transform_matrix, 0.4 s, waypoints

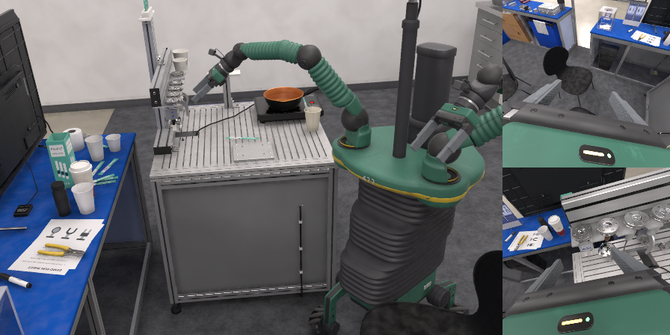R 446 -729 307, 61 -46 -64, -60 -80 0, 110. L 407 344 394, 74 -18 -65, -37 -91 -17, 110. Base. Camera 1564 1033 1035, -55 -70 -46, -77 64 -5
right matrix: 0.515 -0.597 0.615 0.446 -0.382 -0.802 -0.459 -0.729 0.767 0.001 -0.642 0.307; gripper: 0.110
left matrix: 0.562 -0.370 0.739 0.407 -0.365 -0.914 -0.180 0.344 0.742 -0.168 -0.649 0.394; gripper: 0.110
base: 0.000 0.000 0.000

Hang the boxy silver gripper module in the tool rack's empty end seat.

done
